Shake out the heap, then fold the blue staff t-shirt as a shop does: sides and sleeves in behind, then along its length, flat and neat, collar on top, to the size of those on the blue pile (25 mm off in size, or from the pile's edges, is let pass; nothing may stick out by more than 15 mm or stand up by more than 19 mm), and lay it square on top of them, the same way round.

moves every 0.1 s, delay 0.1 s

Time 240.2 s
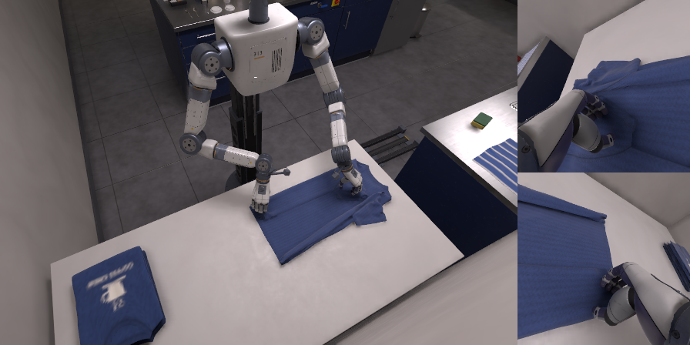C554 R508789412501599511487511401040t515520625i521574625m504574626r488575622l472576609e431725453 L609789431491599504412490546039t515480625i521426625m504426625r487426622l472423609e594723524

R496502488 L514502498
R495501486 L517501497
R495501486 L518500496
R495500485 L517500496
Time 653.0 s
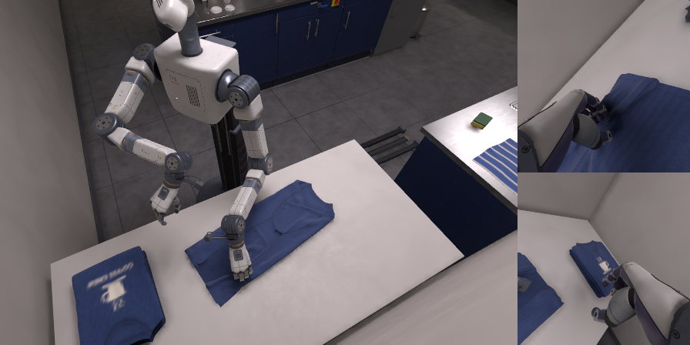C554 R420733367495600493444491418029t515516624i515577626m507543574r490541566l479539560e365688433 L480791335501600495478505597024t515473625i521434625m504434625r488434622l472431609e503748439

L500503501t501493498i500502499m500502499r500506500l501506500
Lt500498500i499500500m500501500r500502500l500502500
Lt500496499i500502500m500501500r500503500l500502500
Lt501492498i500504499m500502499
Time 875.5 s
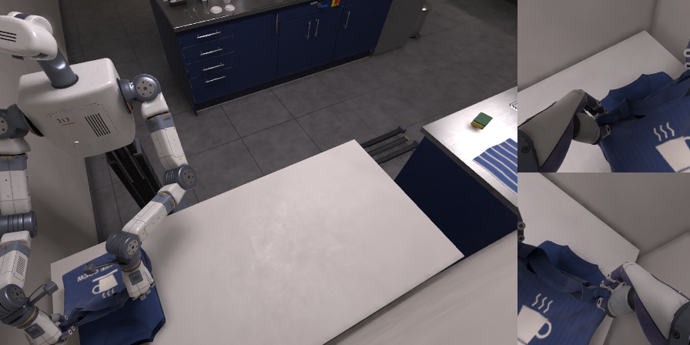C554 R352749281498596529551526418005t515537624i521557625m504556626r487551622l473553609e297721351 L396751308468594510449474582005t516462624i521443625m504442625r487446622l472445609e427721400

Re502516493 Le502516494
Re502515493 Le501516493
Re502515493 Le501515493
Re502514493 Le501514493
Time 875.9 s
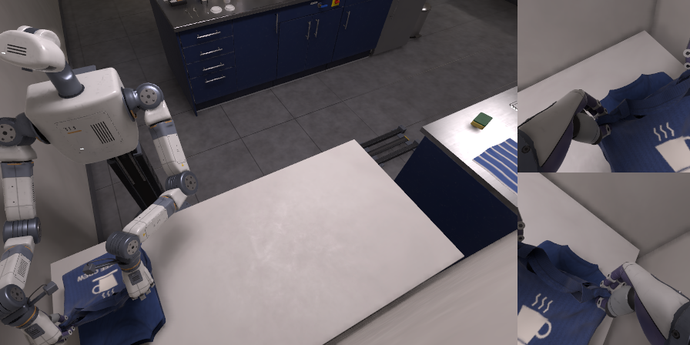C554 R352749280498596529550526418005t515537624i521557625m504556626r487551622l473553609e298728348 L396751308468594511450474582005t516462624i521443625m504442625r487446622l472445609e427727397

Re502514493 L500500500e501514493
Re502514493 Le501514493
Re502514493 Le501514493
Re503513493 Le501513493
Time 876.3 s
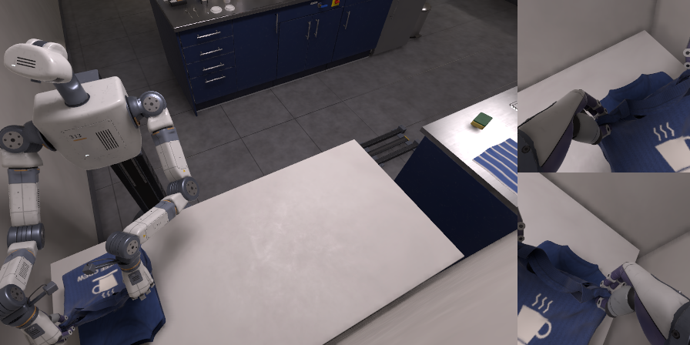C554 R352749281498596529551526418005t515537624i521557625m504556626r487551622l473553609e298733345 L396751308468594510450474582005t516462624i521443625m504442625r487446622l472445609e428733394

R500500500e503512493 Le501512493
Re502510494 Le501510494
Re502508495 L500501500e500508495
Re502506497 Le500506497
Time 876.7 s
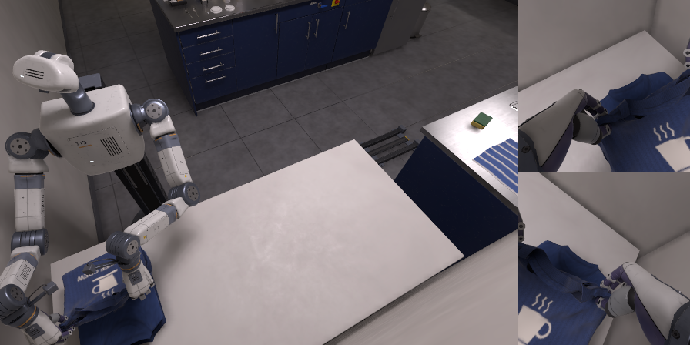C554 R352749281498596529550526418005t515537624i521557625m504556626r487551622l473553609e300738343 L396751308468594511450474582005t516462624i521443625m504442625r487446622l472445609e428738391

R500501500e502505497 Le500505497
Re501505498
hold
hold
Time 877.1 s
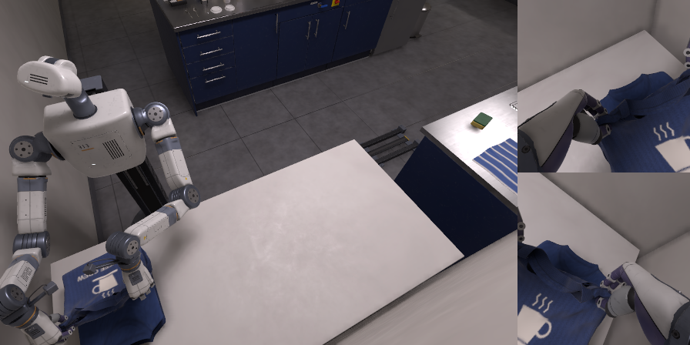C554 R352749281497596529551526418005t515537624i521557625m504556626r487551622l473553609e300741341 L396751308468594511450474582005t516462624i521443625m504442625r487446622l472445609e428740390

hold
hold
hold
R501503498 L501503498
R502506496501500500500 L502506496501500500500e504497498
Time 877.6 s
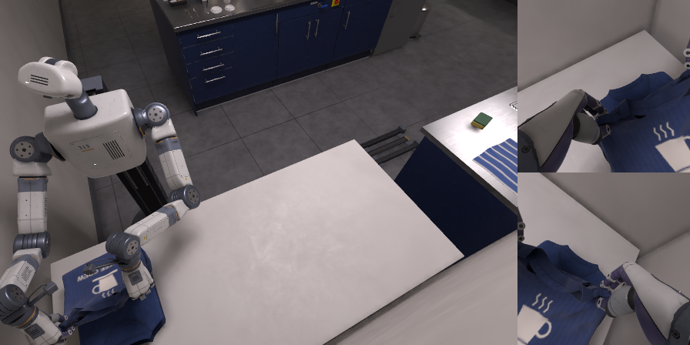C554 R352749280498596529551526418005t515537624i521557625m504556626r487551622l473553609e300741341 L396751308468594511450474582005t516462624i521443625m504442625r487446622l472445609e428741390

R503508494502500501500 L503508494502500500500e507494497
R504509493502500501500 L504508493502500500500e507493497
R504511493502500502500 L505509493502500501500e505493498
R504512493502500502500 L505511493503501501500e504493498
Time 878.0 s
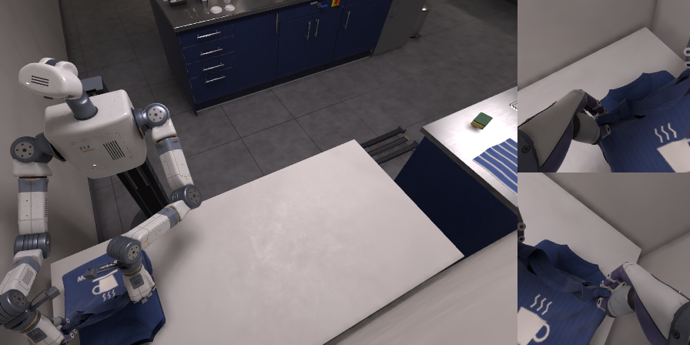C554 R353751278497595531550528418005t515537624i521557625m504556626r487551622l473553609e302740341 L397754306468594513450472582005t516462624i521443625m504442625r487446622l472445609e430739389

R504512492502500502500 L504512492503501501500e503493497
R504513491502500501500 L504512492503500501500e502493496
R504514492503500501500 L504512491503500501500e500494496
R504515492503500502500 L505513492503500501500
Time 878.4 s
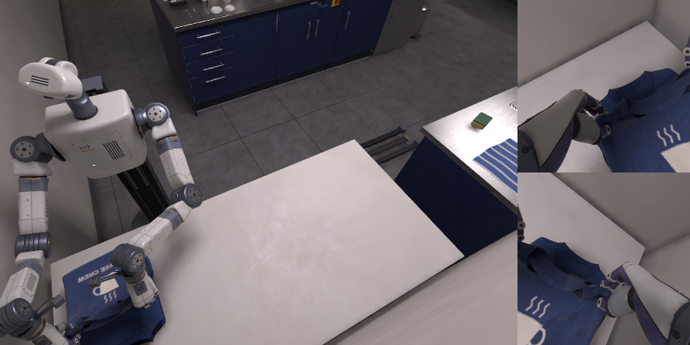C554 R355756276494594534550532419005t515537624i521557625m504556626r487551622l473553609e304738340 L399758304467593516451468581005t516462624i521443625m504442625r487446622l472445609e431736388

R504515493503501502500 L504514492503501501500
R504515493502501502500 L504514492503501501500
R504516494503500502500 L504514492503500501500
R504516493503500502500 L504514493503500500500
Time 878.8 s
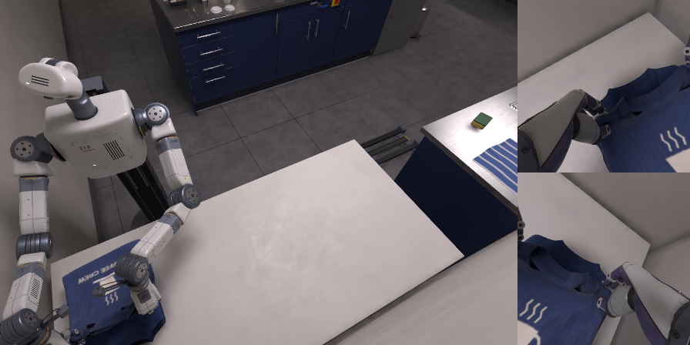C554 R356762273492592538548537421004t515537624i521557625m504556626r487551622l473553609e307736339 L401764300465591521452463580005t516462624i521443625m504442625r487446622l472445609e430734386

R503515494503500501500 L504515493503501500500
R503515495502500501500 L503514494503501501500
R503514495502500502500 L503513495504500501500
R503514495503501502500 L503512495503500501500
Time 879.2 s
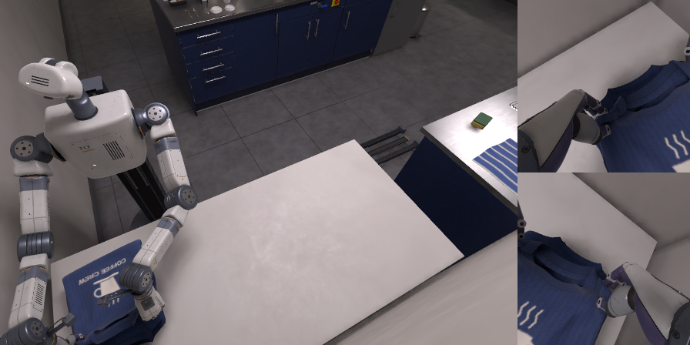C554 R358769271490590542548541422004t515537624i521557625m504556626r487551622l473553609e311733338 L402770298465590526453459578005t516462624i521443625m504442625r487446622l472445609e427733384

R502513496 L503512495503501500500
R502512497502500501500 L502512496503501500500e496491495
R502511498502500501500 L501510497e499491494
R501509498502500501500 L502508497501500500500e499494497
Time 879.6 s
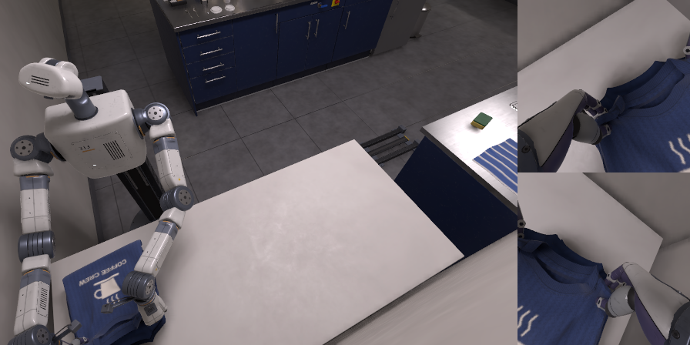C554 R359774269488588545546545424005t515537624i521557625m504556626r487551622l473553609e314730337 L403775296464588531454455576005t516462624i521442625m504442625r487446622l472445609e424730382

Le500496497
R500503499
hold
hold
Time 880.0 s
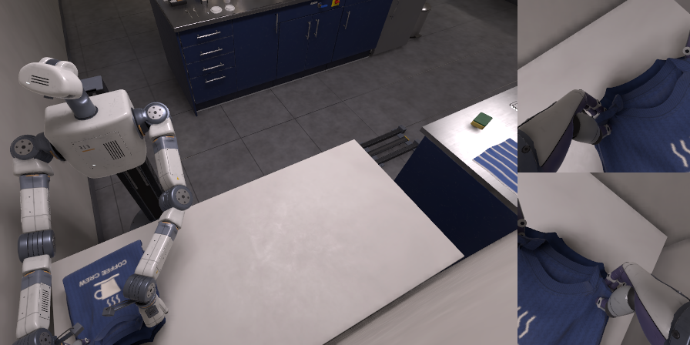C554 R359776269488587547546547425005t515537624i521557625m504556626r487551622l473553609e316727336 L404776295464588532454454576006t516462624i521442626m504442625r487446622l472445609e425727381

hold
hold
R499500503t501514496m500495498 L499500503t500488496i499508498
R497499505t501507498i500497499m500498498r500504500l500504500 L497499505501500500500t500489497i499507498
R496498506t500500499i500501500m500501499r500507500l500506500 L497498506t500493497i500506498m500502499r500499500l500499500
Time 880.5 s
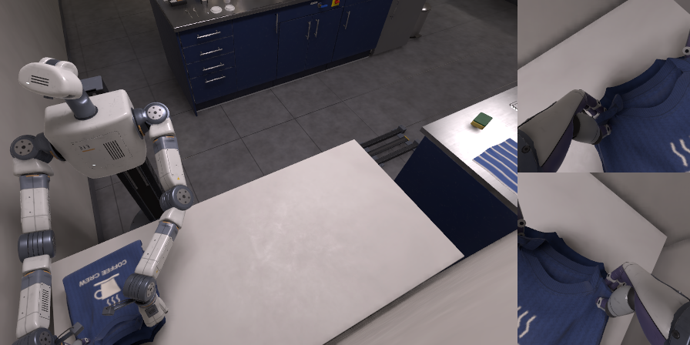C554 R359776269488588547546547424005t515537624i521557625m504556626r487551622l473553609e316728336 L403776296464588532454454576006t516462624i521441626m504442625r487446622l472445609e425728381

R496497506t500496500i500504500m500504499r500508500l499509500 L497497506t500500499i500501499m500499500r500495500l500494500
R497497505t500495500m500504500r500507500l500507500 L497497505t499504500i500498499m500497500r500493500
R498497504t500493500i500505500m500506500r500507500l500507500 L498498504t499507500i500495500m500495500r500492500l501493500
R499497502t500496500i500504500m500503500 L499498502t499506500i500495500l500494500
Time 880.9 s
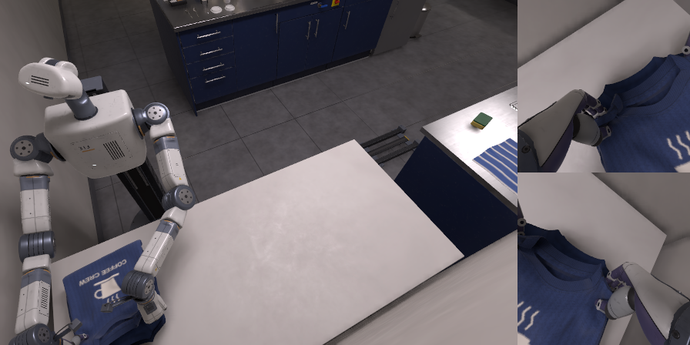C554 R357775271488588547546547424013t515533624i521561625m504561625r487560621l472563609e313732337 L402775298464588532454453576011t515465624i521440625m504439625r487440622l472440609e426730382

R499498502t500496500i500505500m500504500r500505500l500504500 L500498501t500506500i500494500m500496500r500495500l500493500
R500498501i500502500 L499497500i500497500
R500498500t500496500i500503500m500504500r500504500l500504500 Lt500504500i500497500m500496500r500496500l500495500
L500498500
